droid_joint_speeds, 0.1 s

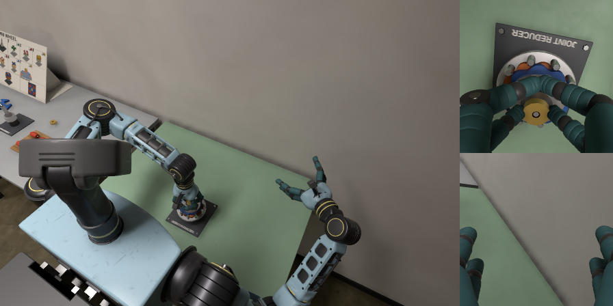R joints 11 27 25 114 87 -78 24, 518 -277 314, 66 72 -20, 72 -55 42, 112, tips 19 -66 131, 19 66 131, -19 66 131, -19 -66 131. L joints 94 28 -109 119 -95 73 -167, 352 47 97, 0 0 -100, -22 98 0, 0, tips 19 7 126, 19 -2 124, -19 -18 131, -19 18 131. Torso joints 728. Base. Camera -54 -334 997, 59 31 -75, 50 -87 3

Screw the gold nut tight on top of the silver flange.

[0.00, 0.00, 0.00, 0.00, 0.00, 0.00, 0.00, 0.00, 0.000, 0.000, 0.000, 0.000, 0.000, 0.000, 0.000, 0.000, 0.000, 0.000, 0.000, 0.000, -0.04, -0.07, 0.04, -0.07, 0.00, 0.03, 0.84, 1.00, 0.009, 0.170, 0.070, 0.000, -0.220, 0.110, 0.000, -0.241, 0.130, 0.000, 0.230, 0.130, 0.000, 0.000, 0.000, 0.00]
